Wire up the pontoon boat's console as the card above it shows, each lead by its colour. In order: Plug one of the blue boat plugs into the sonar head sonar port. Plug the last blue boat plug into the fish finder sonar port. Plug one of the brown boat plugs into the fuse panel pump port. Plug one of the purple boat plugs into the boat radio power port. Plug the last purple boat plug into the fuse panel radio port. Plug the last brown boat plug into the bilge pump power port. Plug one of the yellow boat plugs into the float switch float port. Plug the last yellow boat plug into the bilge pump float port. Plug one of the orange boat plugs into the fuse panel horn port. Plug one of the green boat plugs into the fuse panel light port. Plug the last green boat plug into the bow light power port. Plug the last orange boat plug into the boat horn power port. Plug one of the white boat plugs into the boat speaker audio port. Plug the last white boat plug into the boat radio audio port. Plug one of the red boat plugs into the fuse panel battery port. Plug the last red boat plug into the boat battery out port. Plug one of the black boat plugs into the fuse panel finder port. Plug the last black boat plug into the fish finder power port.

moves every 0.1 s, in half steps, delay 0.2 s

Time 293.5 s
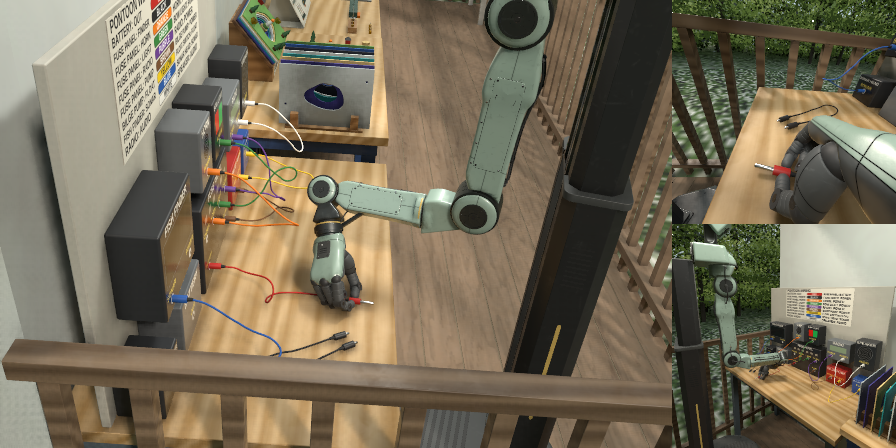C532 R522739541545588482464500407002t523539629i524569631m508552590r487548580e583678555

Rm500500496
Ri501494497m500500496r500500496
R499500498t500508497i501493496m500500496
R499488498t500509497i501492496m500500496r500500497
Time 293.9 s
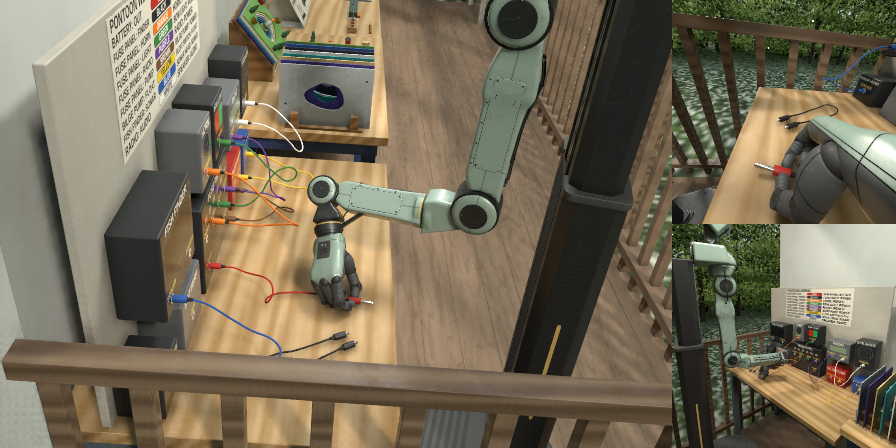C532 R522739541545588482464500407001t523540628i525567630m508552586r487548576e583678555

R499472498m500500496r500501497
R496454498t500506498i501494498m500500496r500501497
R486440492499502503500t501504499i501496499m500500496r500501497
R460434479500504504500i501495498m500501497r500501497
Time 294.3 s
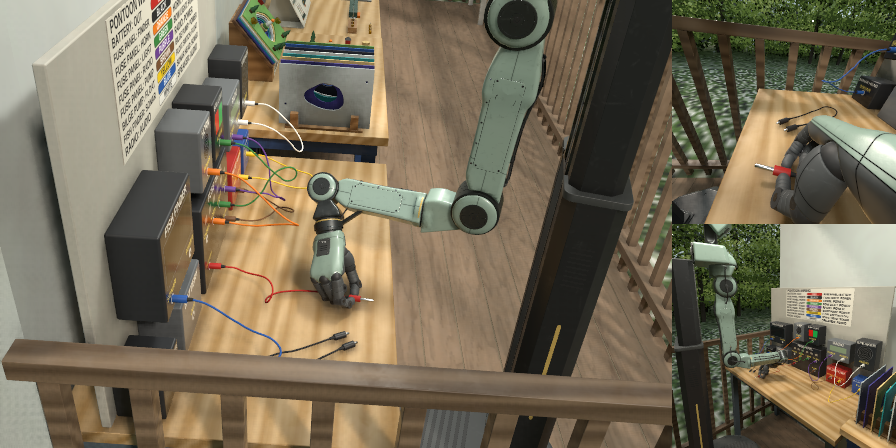C532 R522736541545588482464500407000t522540628i525567630m508553581r487548572e584678555

R439434466499508503500t501505498i501494497
R436450465501522497500t500506497i501493496m500501499r500501498
R446468471501538493500t500508496r500502499
R458480478499550494500i502492496
